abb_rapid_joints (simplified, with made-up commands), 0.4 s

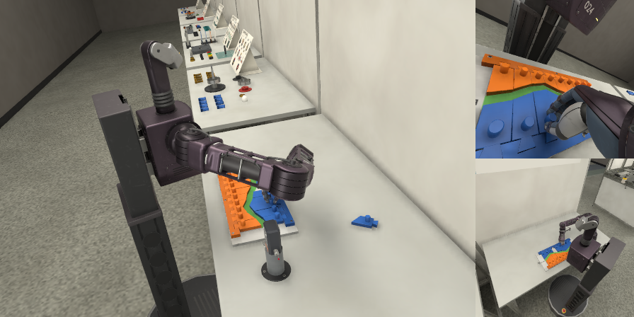R joints 79 62 -100 118 117 -70 -77, 307 -161 30, -12 -5 -99, -56 83 3, 8, tips 13 29 104, 20 50 106, 5 49 105, -9 36 47, -18 32 45. Torso joints 611. Base. Camera -139 -1113 773, 30 83 -47, 91 -40 -13
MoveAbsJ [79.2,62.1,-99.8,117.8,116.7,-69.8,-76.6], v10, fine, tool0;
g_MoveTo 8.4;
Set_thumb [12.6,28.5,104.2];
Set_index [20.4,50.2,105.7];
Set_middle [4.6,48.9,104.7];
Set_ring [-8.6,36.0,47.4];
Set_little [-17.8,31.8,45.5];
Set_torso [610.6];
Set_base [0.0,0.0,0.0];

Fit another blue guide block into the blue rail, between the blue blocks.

MoveAbsJ [78.8,62.0,-99.9,117.6,116.5,-69.6,-76.8], v10, fine, tool0;
g_MoveTo 0.0;
Set_thumb [13.6,33.5,103.2];
Set_index [19.4,46.2,104.7];
Set_middle [4.6,46.8,103.8];
Set_ring [-9.1,35.4,46.9];
Set_little [-17.4,31.8,45.7];
Set_base [0.0,0.1,0.0];
